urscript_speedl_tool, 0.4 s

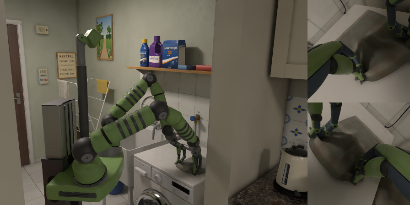R 277 732 1418, -7 99 -10, 59 12 80, 4, tips 15 32 147, 22 50 142, 6 53 143. L 180 732 1562, -11 99 -5, -91 -12 -40, 3, tips 15 -33 147, 22 -50 142, 6 -52 142. Camera 750, 0 19 98, 100 -1 0

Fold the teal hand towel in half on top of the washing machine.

speedl(in_tool([0.004, -0.005, -0.051, 0.00, 0.00, 0.00]), a=5) # right
rq_move(255) # right
set_thumb([0.000, 0.005, 0.000]) # right
set_index([-0.001, -0.004, -0.001]) # right
set_middle([0.000, -0.004, 0.000]) # right
speedl(in_tool([0.003, 0.006, -0.047, 0.00, 0.00, 0.00]), a=5) # left
rq_move(255) # left
set_thumb([0.000, -0.005, 0.000]) # left
set_index([0.000, 0.004, -0.002]) # left
set_middle([0.000, 0.004, 0.000]) # left
